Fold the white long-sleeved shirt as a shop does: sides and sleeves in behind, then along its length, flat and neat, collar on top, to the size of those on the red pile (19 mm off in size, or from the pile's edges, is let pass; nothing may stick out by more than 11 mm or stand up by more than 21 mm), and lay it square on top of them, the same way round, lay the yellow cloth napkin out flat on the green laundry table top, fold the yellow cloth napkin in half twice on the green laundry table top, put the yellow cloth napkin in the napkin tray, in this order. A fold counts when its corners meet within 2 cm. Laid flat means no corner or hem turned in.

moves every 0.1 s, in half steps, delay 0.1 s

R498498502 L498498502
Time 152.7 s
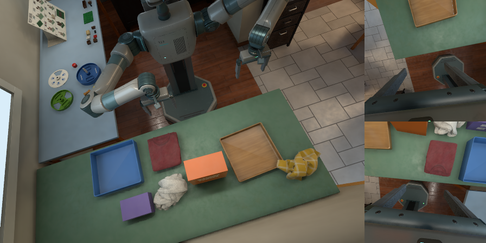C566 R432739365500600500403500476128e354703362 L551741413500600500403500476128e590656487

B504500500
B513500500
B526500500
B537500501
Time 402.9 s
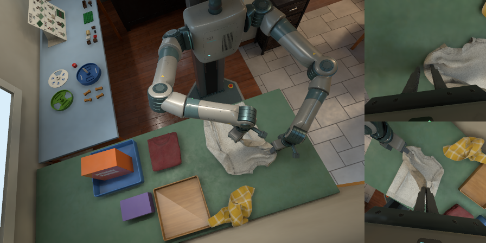C566 R528747323500600500428500431005e447674349 L585810321490599497405490470035e629723398

L500506502
L498506504
L498506504
L498506504
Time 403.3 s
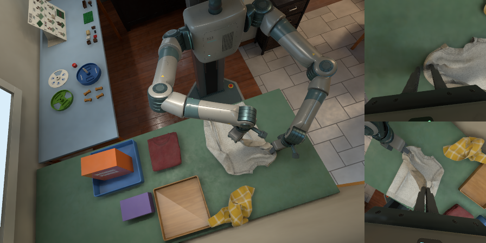C566 R528747323500600500428500431005e447674349 L585811321490599497405490470035e629724398

hold
hold
L500498502
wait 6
L500500502
L498502502500500500495
L498504502
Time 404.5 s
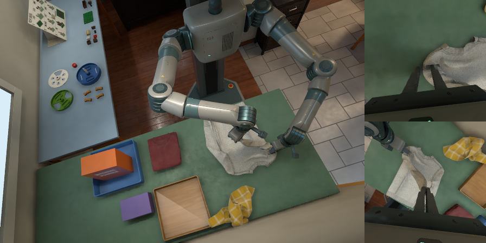C566 R528747323500600500428500431005e447674349 L585812321490599497405490470036e629724398

L496504500500500500495
hold
L494502500500500500495
hold
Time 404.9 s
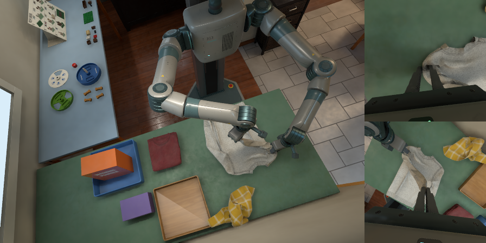C566 R528747323500600500428500431005e447674349 L585812321490599497405490470026e629725398

L494502500498500500490
L492504500498500500490
L494502502500500500497
hold
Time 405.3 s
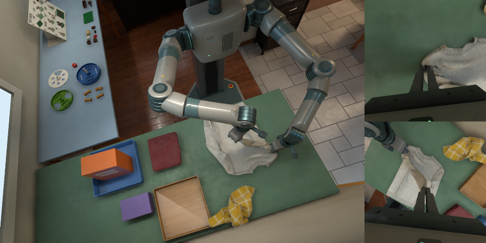C566 R528747323500600500428500431005e447674349 L585812321490599497405490470012e628725398

L496502502500500500496
L496504502
hold
L496504502
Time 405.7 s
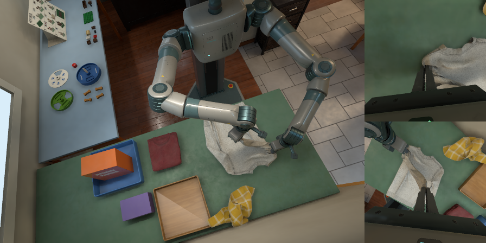C566 R528747323500600500428500431005e447674349 L584812321490599497405489470005e628725398

hold
L496502502
hold
hold
hold
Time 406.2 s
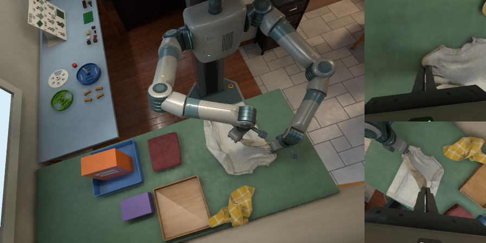C566 R528747323500600500428500431005e447674349 L583812321490599497405490470005e628725398

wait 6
L500498502502498498500
L500492500502494496500
L502480496502486494500
L504468494504480490495
L506462492504476488500
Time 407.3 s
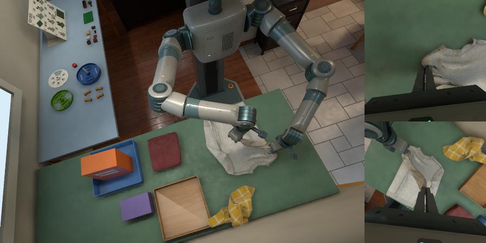C566 R528747323500600500428500431005e447674349 L584811320492600497406492467004e627724397

L504462490507474486500
L504468490504472490500
L500474490504468494500
L498478488502466496500
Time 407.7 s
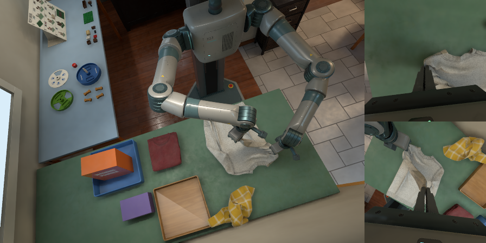C566 R528747323500600500428500431005e447674349 L585805318499600500412499452002e623720394

L497480484500464498500
L493484482498464498500
L489486482498464500500
L487488483500464500500e469496483
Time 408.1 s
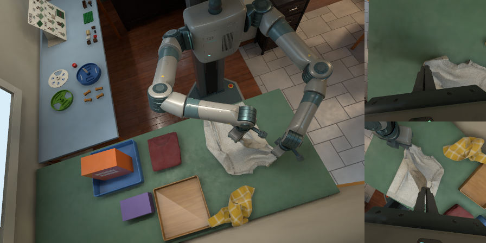C566 R528747323500600500428500431005e447674349 L584802316500600501424501435002e620718392

L487490485500464500500
L485494485500464500500
L484498487498464500500
L484500487498464500500
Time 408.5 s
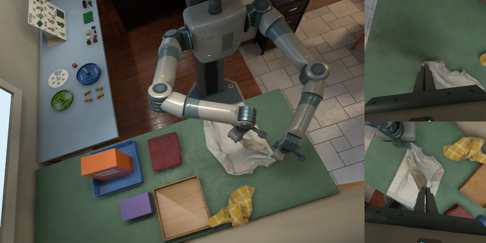C566 R528747323500600500428500431005e447674349 L582800312500600501440501420002e616717389

L482502487498464500500
L480502487500464500500
L480504487500464500500
L478506489500464500500
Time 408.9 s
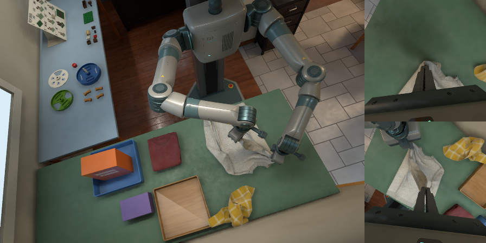C566 R528747323500600500428500431005e447674349 L579801310500600501459501409002e612718387

L478508489498464500500
L478508491498464500500e466506487
L478510493498464500500
L482514495500464500500
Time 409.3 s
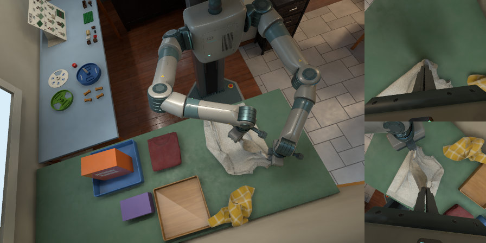C566 R528747323500600500428500431005e447673349 L575803307500600501480501402002e607720386

L484518497500464500500
L484518499500464500500
L484518499498466500500
L486514499498474500500
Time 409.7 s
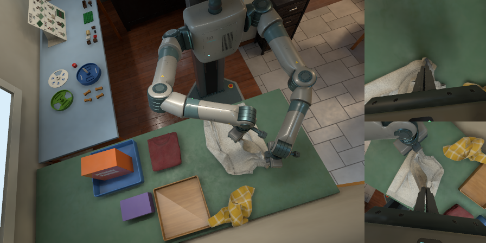C566 R528747323500600500428500431005e447673349 L572806306500600501502501400002e603721384

L490510502500482500500
L494504502500490500500
hold
hold
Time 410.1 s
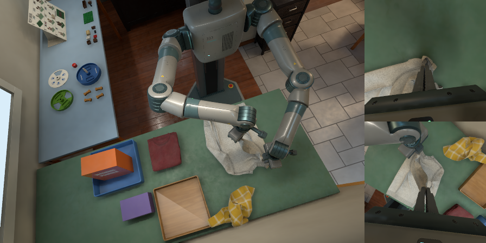C566 R528747323500600500428500431005e447673349 L570808306500600501514501401002e601723384

hold
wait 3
R502498510500496500500
R505498518500492500500
R509498534500486500500
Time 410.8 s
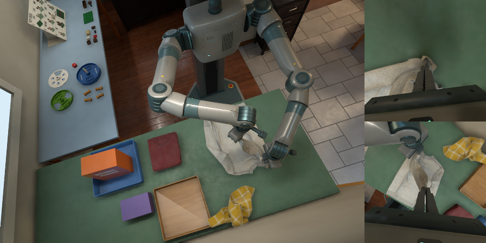C566 R528747323500600500428500431005e447673349 L570808306500600500515500401002e601723384

R512500548500480500500
R516498557500474500500
R516500561500472500500
R518500563500472500500
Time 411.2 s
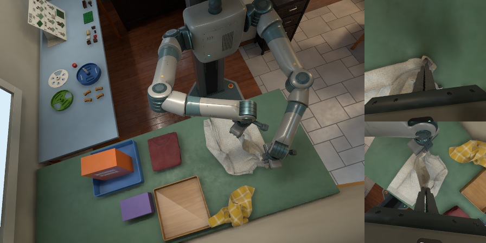C566 R530747330500600500436500423005e447673349 L570808306500600500515501401002e601723384

R520502563500472500500
R522502561500472500500
R522504559502470500500e522500501
R522504559502470500500
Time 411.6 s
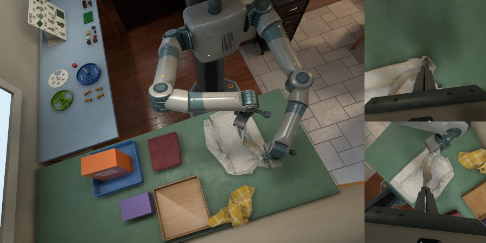C566 R533748340500600499450500413005e449673349 L570808306500600500515500401002e601723384

R524504561500470500500
R526504561500472500500
R526508563500472500500
R526512563502472500500
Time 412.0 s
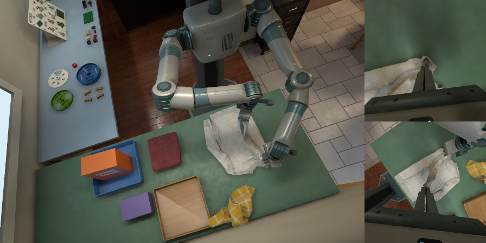C566 R537749350500600500466500406005e453672350 L570808306500600500515501401002e601723384

R528512561502472500500
R528516559500470500500
R526518557500470500500
R522522557500470500500
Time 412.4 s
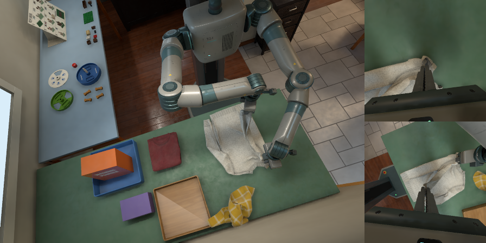C566 R542751361500600500483500401005e459673350 L570808306500600500515500401002e601723384

R520524555500472498500e532512499
R514526555500474498500
R508526552500474500500
R504526550502478500500
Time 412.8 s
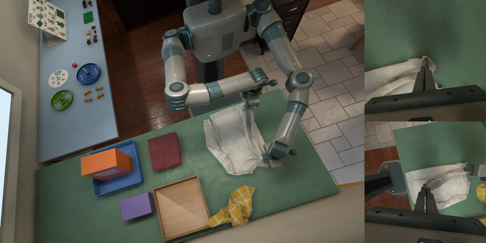C566 R546756370500600500501500400005e465675350 L570808306500600500515500401002e601723384

R504530550502480500500
R504534548500482500500
R504538546500482500500
R504542546500482500500
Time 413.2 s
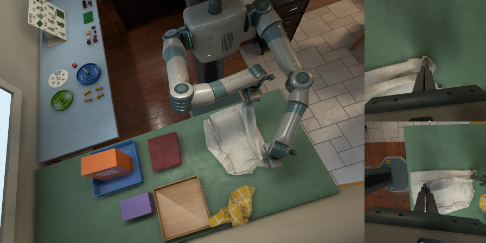C566 R547761378500600500513500401005e469678349 L570808306500600500515500401002e601723384

R502546544500484500500
R498550542500484500500
R495552538500484500500e520530497
R493552536500486498500
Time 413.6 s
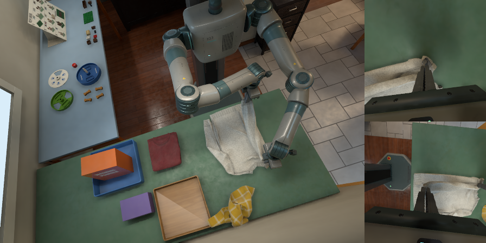C566 R547769386500600500523500403005e474682349 L570808306500600500515500401002e601723384

R491552532
R491554530500496500500
R489556528
R489558526
